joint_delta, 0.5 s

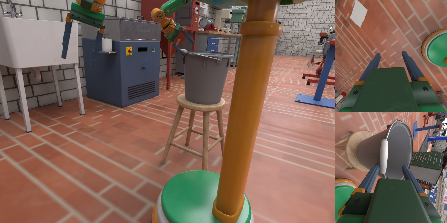R joints 76 33 -114 77 -111 108 -95, 318 -342 740, -31 -74 -60, -41 -47 78, 65. L joints 45 74 -71 127 47 -74 23, 332 273 724, 29 13 -95, -54 -80 -28, 64. Torso joints 687. Camera -213 631 796, 51 -78 -35, -83 -56 4

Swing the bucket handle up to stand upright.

R660589419671578538526456 L501501501502502498500500 T499
